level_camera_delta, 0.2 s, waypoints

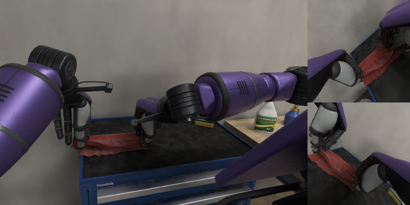R -21 396 733, -12 94 33, -33 -35 88, 27, tips 27 56 217, 37 109 219, 7 109 219, -22 110 213, -48 114 191. L -244 385 657, 0 100 0, 17 0 -99, 0, tips 26 -71 218, 38 -92 221, 7 -88 220, -22 -88 213, -48 -91 191. Camera 431, 2 32 95, 100 -5 0

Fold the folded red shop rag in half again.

R500503499500500500508t500495502i500497500m500497500r500496500l500497500 L500500500t503473490i498518494m501508496r500500500
